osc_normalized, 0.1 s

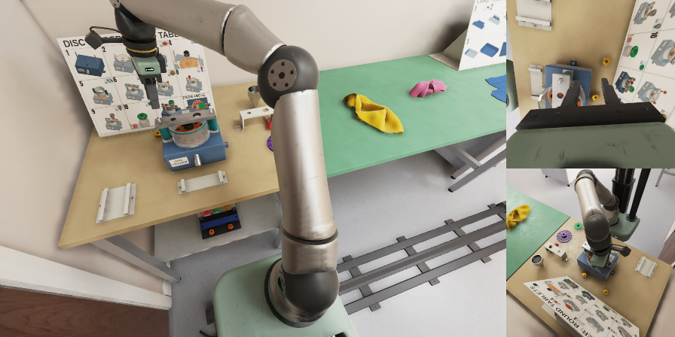R 556 255 172, -1 18 -98, 97 24 3, 41. Base. Camera 4 128 485, 59 -18 -79, -29 -96 0

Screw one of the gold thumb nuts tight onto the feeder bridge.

[0.056, 0.053, -0.081, -0.062, -0.015, 0.091, 0.26, 0.000, 0.000, 0.000]
